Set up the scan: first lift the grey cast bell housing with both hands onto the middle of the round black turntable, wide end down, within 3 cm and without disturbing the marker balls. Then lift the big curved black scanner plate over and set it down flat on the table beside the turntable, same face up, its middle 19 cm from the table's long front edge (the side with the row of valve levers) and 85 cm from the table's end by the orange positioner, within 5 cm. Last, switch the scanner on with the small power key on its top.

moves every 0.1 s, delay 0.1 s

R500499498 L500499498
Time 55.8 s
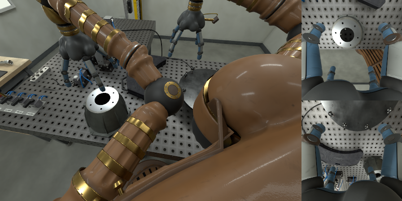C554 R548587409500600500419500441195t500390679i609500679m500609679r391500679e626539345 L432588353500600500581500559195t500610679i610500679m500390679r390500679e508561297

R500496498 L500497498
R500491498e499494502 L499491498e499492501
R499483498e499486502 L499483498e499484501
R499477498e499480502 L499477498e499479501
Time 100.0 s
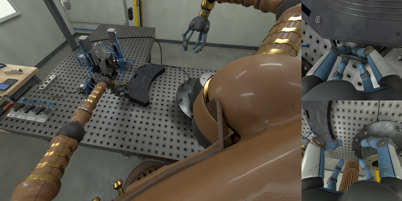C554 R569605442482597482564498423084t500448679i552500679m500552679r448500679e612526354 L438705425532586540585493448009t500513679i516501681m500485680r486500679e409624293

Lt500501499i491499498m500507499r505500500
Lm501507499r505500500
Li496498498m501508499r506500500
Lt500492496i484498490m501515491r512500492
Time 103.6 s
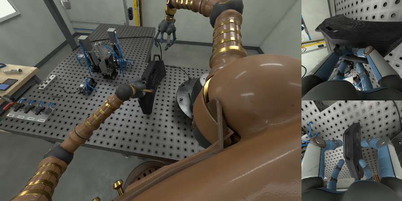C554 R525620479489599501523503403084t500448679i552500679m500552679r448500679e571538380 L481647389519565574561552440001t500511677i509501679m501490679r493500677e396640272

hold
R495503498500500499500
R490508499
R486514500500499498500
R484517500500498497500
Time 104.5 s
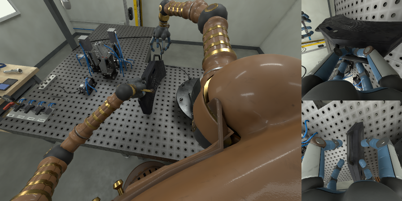C554 R517632481493600499526501403084t500448679i552500679m500552679r448500679e561546384 L481647389519565574561551440001t500511677i509501679m501490679r493500677e396640272

R494521498
R497518497
R498514497
R499511497
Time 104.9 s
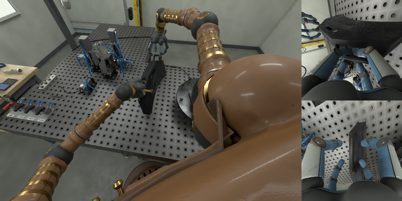C554 R514642481494600499527501404084t500448679i552500679m500552679r448500679e557552386 L481647389519565574561551440001t500511677i509501679m501490679r493500677e396640272

R499508496
R500507496500500499500
R500505496
Rm500506502
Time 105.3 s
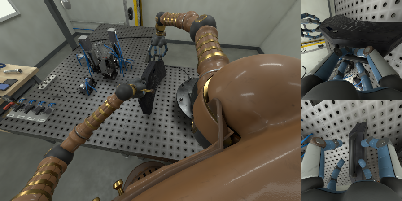C554 R514647482495600499527500404080t500448679i552500679m500548677r448500679e556555386 L481647389519565574561551440001t500511677i509501679m501490679r493500677e396640272

Rm500508503
Rm500509503
Rt500503500i497500500m500503503r502500500
Rt500505500i495500500m500499502r505500500
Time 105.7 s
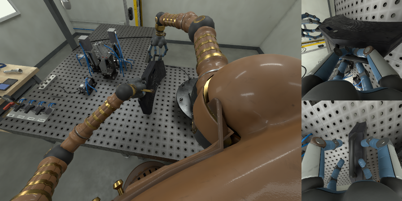C554 R514647482495600498527500404079t500448679i552500679m500547677r448500679e555555387 L481647389519565574561551440001t500511677i509501679m501490679r493500677e396640272

hold
Rt500505500i495500500m500498501r504500500
Rt500505500i495500500m500498501r504500500
Rt500505500i495500500m500498501r504500500
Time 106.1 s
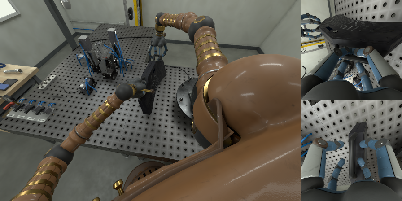C554 R513647482495600498527500404068t500454679i546500679m500541677r453500679e556555387 L481647389519565574561551440001t500511677i509501679m501490679r493500677e396640272

Rt500505500i495500500m500498501r504500500
Rt500505500i495500500m500498501r504500500
Rt500505500i495500500m500497501r504500500
Rt500505500i495500500m500497501r504500500
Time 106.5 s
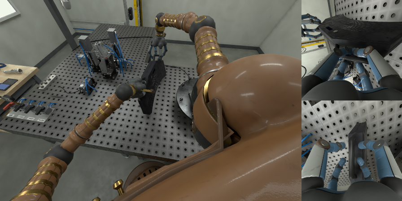C554 R514648481495600499527500404058t500461679i541500679m500538678r457500679e556555386 L481647389519565574561551440001t500511677i509501679m501490679r493500677e396640272

Rt500505500i495500500m500496500r504500500
Rt500505500i495500500m500495500r504500500
Rt500505500i495500500m500495500r504500500
Rt500505500i495500500m500495500r504500500
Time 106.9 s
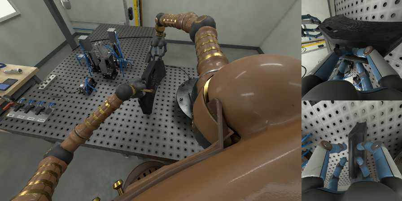C554 R514648481495600499527500404047t500467679i535500679m500533679r462500679e557555386 L481647389519565574561551440001t500511677i509501679m501490679r493500677e396640272

Rt500505500i495500500m500495500r504500500
Rt500505500i495500500m500495500r504500500
Rt500505500i495500500m500495500r505500500
Rt500505500i495500500m500495500r505500500
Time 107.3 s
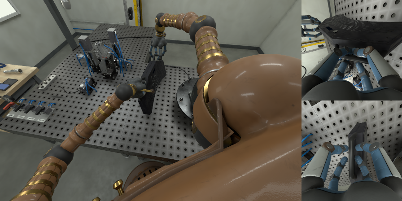C554 R514648481495600499527500404035t500473679i529500679m500528679r466500679e557555386 L481647389519565574561551440001t500511677i509501679m501490679r493500677e396640272

Rt500505500i495500500m500495500r505500500
Rt500499500i495500500m500495500r505500500
Ri495500500m500495500r505500500
Ri494500500m500495500r505500500
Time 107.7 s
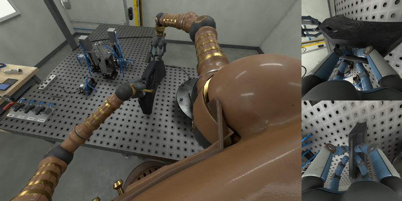C554 R513648481495600499527500404027t500475679i524500679m500522679r472500679e557555386 L482647389519565574561551440001t500511677i509501679m501490679r493500677e396640272

R500498497i494500500m500494500r505500500
Ri499500500m500494500r505500500
Ri500500499m500494500r505500500
Rm500494500r505500500
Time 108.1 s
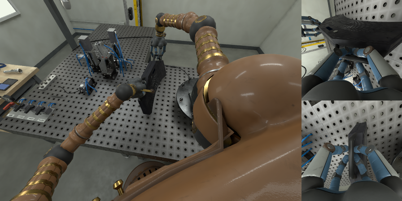C554 R514648481495600499527500404023t500474679i521500680m500516679r478500679e557555386 L481647389519565574561551440001t500511677i509501679m500490679r493500677e396640272

Rm500494499r505500500
Rm500493499r506500500
Rm500494500r506500500
Rm500495500r506500500
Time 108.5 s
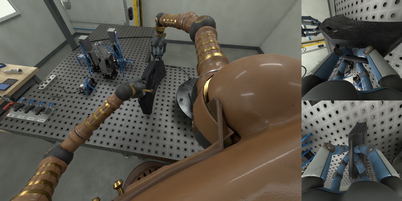C554 R514648481495600499527500404017t500474679i521501679m500510679r483500679e557555386 L481647389519565574561551440001t500511677i509501679m500490679r493500677e396640272

R500497497m500500499r506500499
Rr507500499
R500497497r507500499
Rt500501500i499499500m498497499r503500499
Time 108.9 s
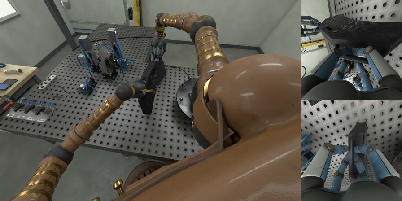C554 R514648481495600499527500404017t500473679i521501679m502510679r488500680e557555386 L481647389519565574561551440001t500511677i509501679m501490679r493500677e396640272

Rt500512495i484499492m498482490r517500489
R501496496500500501500t500518490i474500484m498472481r526501480 L500495496
R502492496501500502500t500515492i478500487m498476484r523501484 L502491495501500501500
R505486496502500503500t500515492i477498486m498474482r524502483 L504486493501500502500
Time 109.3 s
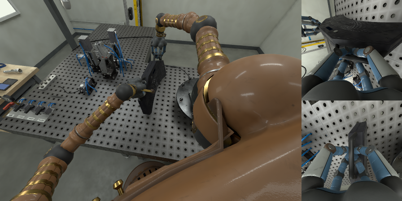C554 R514648480494600499527500404006t500480676i516502677m502506677r494498676e558555386 L482646388519565574561552440001t500511677i509501679m501490679r493500677e396640272

R508479495502500504500t500515491i474498483m498471479r526503481 L505482491502500503500
R510475494502500505500t500517489i470498478m497467474r529503477 L507478489502500503500
R511472493502500505500t500519487i466498474m496463469r531503473e515489495 L510479488502500504500e503488514
R512474494502500505500t500521485i463498471m496460465r534503470e513490495 L510480488502499504500e503488514
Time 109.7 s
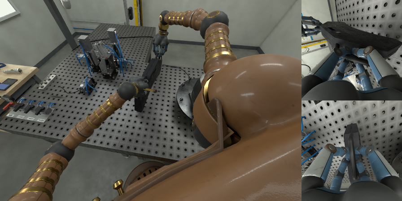C554 R516643478488599501528504404004t500482675i517502677m503506678r496496675e567550383 L485640386515564575558556441001t500511677i509502679m501490679r493500677e397638275

R511477496502500505500 L509482490502499503500e504490512
R509480497502501504500t500521486m497460465r535504470 L507483491502499502500e504492510
R507480498502501504500 L505484492502500502500
R504482498 L502486493502500502500t500504502i497498500m499502500r498500502
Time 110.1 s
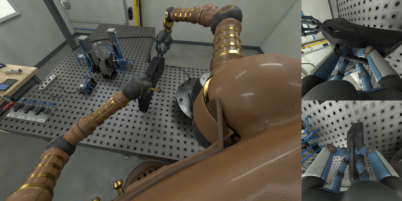C554 R519637476481598503527508404003t500483675i516502676m503506678r496496675e575545380 L488635384512563577556560442001t500511677i509502679m501490679r493500677e398634280

R503487499501500501500 L500491493t500493495i483498489m499517489r514500491
Lt500481488i467498476m499533476r529500478
L500496496t500471479i456496461m501544462r541499464
R502491500 Li457497463
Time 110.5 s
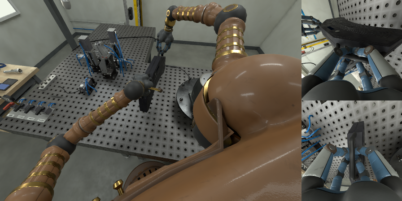C554 R520635476479598503528508404003t500483675i516502676m503506678r496496675e578544379 L489633383511562577555561443004t500512678i510503680m499489679r492501678e399632281

R501491497 L497495494500501500500r539499466
R500491491500501499500 L492495491500502500500m500542464
R500491485499503499500 L486495488501504499500
R498490479498504499500 L481495487501506499500e479502485
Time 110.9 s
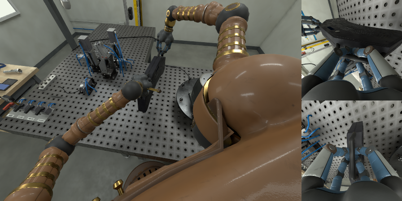C554 R520635473480598502526507404003t500483675i516502676m503506678r496496675e579543378 L487633382512563577553561442002t500512677i510503679m500490679r493501677e398633280

R497486474497504499500 L477495486500507500500
R496486470496504499500 L473492483500508500500
R496491464495505499500 L470493481500510500500i458497464e470501473
R496493460494507498500 L465494480500512500500e465499468
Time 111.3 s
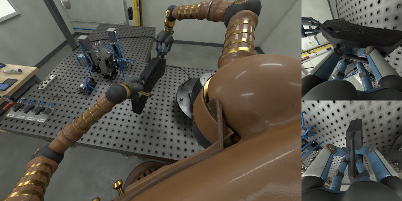C554 R519632463481598499520502402003t500483675i516500676m504505677r496495675e584537375 L477632376521562575546562436002t500512677i509503679m500490679r493501677e388635271

R495493456493507498500 L461495480500513500500e463497463
R493493453492507498500 L458496479500513500500e463494461
R494494452492508498500 L456496478500514500500e463491460
R494494452492508498500e509497494 L456498478499515499500e466489460
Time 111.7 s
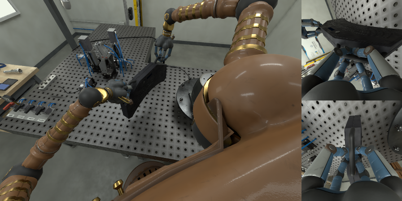C554 R517632444484598490508492401002t500483675i516500676m504505677r496495675e589529371 L461631368535562571533562429002t500512677i509503679m499490679r493501677e372635254

R495494452492508498500e513503494 L457497480499514499500e469486464
R495495452492508499500 L460497482499514500500e472483469
R495495452492508499500e512503494 L462497482499514500500e477483473
R494494452492509499500e515509494 L464497482499514499500e481485476
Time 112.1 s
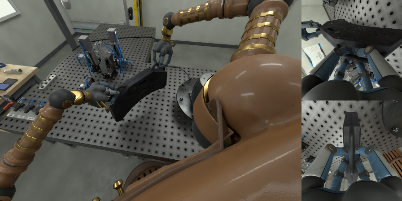C554 R515632422484597482495481402002t500483675i515499676m503505677r496495675e596526367 L444632360549562561517562423002t500512677i509503679m500490679r493501677e360630237

R493495453493509500500t500492504i500501503m497503502r494505504e512505494 L466497483500514499500e484486482
R493496453493508501500e509501494 L469496485500514499500e487487488
R492496453492509501500i499501502m497502501e514512495 L471496487499513499500e490487495
R491497453492509501500t500501500i496500498m497494497r505504498e515514495 L473496490499513500500e492488500
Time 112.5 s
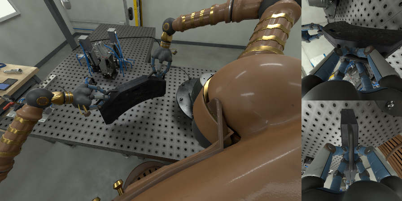C554 R511632402481595474482471406017t500475679i518501680m503511681r487496681e603526362 L431632353561562549501561421002t500512677i509503679m499490679r493501677e353626227

R492497452493509502500t500516492i479498487m497474484r528504482 L476496491499513500500e494489504
R491497451493509502500t500527484i464498474m495458468r545505465 L478497490498513499500e495489506
R490497450493509502500t500532479i458498467m494452459r551507456 L478497490499513499500e495489508
R491497451493510502500t500529481i458497467m492454461r547509459 L478497490499513499500e496489509
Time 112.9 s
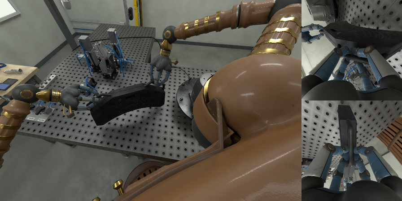C554 R507633380476592468470462413014t500477678i517501679m506510680r488492680e609528358 L421633349569563536486560421002t500512677i509503679m500490679r493501677e350622227

R492496451493510502500m491455461r545510461 L479497490499513499500e496489511
R493496453493510502500t500524484r541510464 L478497491499513500500e496488513
R495496454493509502500t500521486i464501470m499459464r538505468e513511493 L476497491499513500500e496487513
R495497454493509502500e516520494 L476497490499512499500e496487513
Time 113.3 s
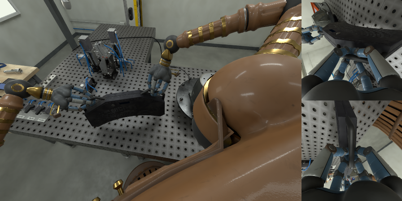C554 R502633359468588464458453422004t500483675i512499676m501506678r494495677e614526354 L413633346575563521471559425002t500511677i509502679m500490679r493501677e349618230

R496498457493509501500e512513494 L476497491499511500500e497487512
R497497460494508501500 L475496492499510500500e497487514
R498497464495507501500 L475496493499510500500e497487513
R500499469495506501500r538505467 L475498493499508500500t500474481e498488512
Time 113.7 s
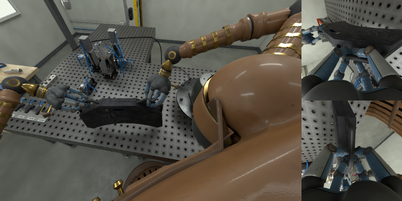C554 R498633341461583461451445433004t500484674i511500676m500507679r493495677e618529351 L406634342578562507459558430002t500511677i510502679m500489679r493500677e348614234

R503502476495505500500i465500471 L477501495499506500500e499490510
R506507484496503500500 L479506498499504500500e500493510
R508511492497502500500 L481510501498502500500e501496509
R510513498497501499500 L483510502e501497508
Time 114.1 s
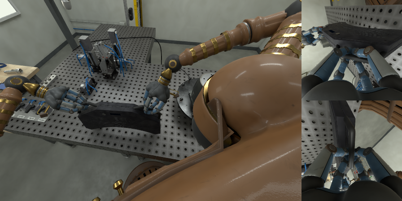C554 R495637332457580459448441439004t500484674i509501676m498507679r493495677e618531353 L403638341578562499453557433003t500511677i510501679m500488680r493499677e348612238

R511512501 L484509502499500500500r538501467e501498507
R510509501499501499500 L484506501e501497506
R510507500499501499500 L485504500499499500500e501497505
R511506500 L485503500e500497505
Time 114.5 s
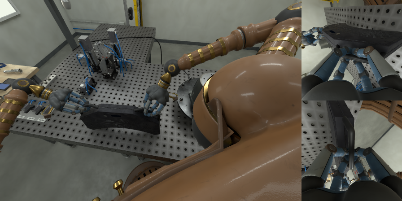C554 R495643332457579457447439441004t500484675i509501675m498508679r493495677e617536355 L403644342578562497452556432003t500511677i510501679m500488680r493499677e350614240

R511504500499500499500 L486502500e500497505
Le499495505
R508499500
hold
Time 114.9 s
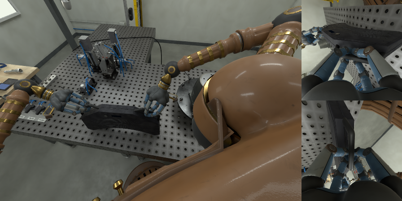C554 R495645333457579456448438441004t500484674i508500675m497507679r493495677e617539356 L402646343578563497452556432003t500510677i510501679m500488680r494499677e350614241

hold
R508499505499502498500t500491504i505500504m503500500r497505502 L487498505499499500500
R509499511499504497500i502500504 L487498512498497500500
R509500518500505497500 L487499518497496501500
R507502522500505496500t500506497i491499494m502484491r514503492 L490500522496496501500
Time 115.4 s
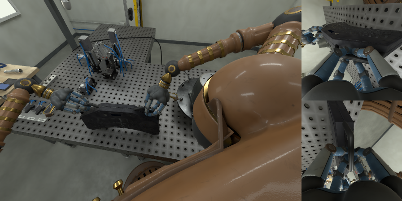C554 R497645336457579456445439443013t500478677i511501678m498510680r489496680e617539355 L401646346578563497453554430002t500510677i509501679m500488679r493499677e350613243

R507504528499506495500t500520489i474499480m501468478r535500475 L492502528496495501500
R507506533499508495500t500529482i462499467m500455463r549500460 L493505534496493502500e509486532
R508507535499508494500t500527482i462499467m501455461 L493506536495492503500e511484533
R508507535500508493500t500524484i464500469m501457463r540505466 L494507535496492503500e513485534
